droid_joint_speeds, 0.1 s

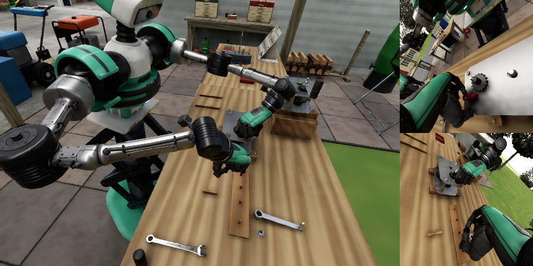R joints 87 69 -75 101 106 -64 -32, 505 -240 1003, 0 0 -100, 50 87 0, 4, tips 18 33 107, 18 58 108, 7 45 62, -11 43 56, -22 42 51. L joints 88 7 -74 46 112 -99 -109, 532 -15 966, 8 -14 -99, 84 53 -1, 6, tips 18 -32 107, 18 -60 108, 6 -45 63, -10 -43 56, -22 -42 51. Torso joints 256. Base. Camera 547 -632 1447, -24 74 -62, 94 35 5

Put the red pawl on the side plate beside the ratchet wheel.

[0.00, 0.00, 0.00, 0.00, 0.00, 0.00, 0.00, 0.99, 0.000, 0.000, 0.000, 0.000, 0.000, 0.000, 0.000, 0.000, 0.000, 0.000, 0.000, 0.000, 0.000, 0.000, 0.000, -0.03, -0.01, -0.01, -0.03, -0.02, 0.02, -0.04, 1.00, 0.000, 0.000, 0.000, 0.000, 0.000, 0.000, 0.000, 0.000, 0.000, 0.000, 0.000, 0.000, 0.000, 0.000, 0.000, 0.000, 0.000, 0.000, 0.00]
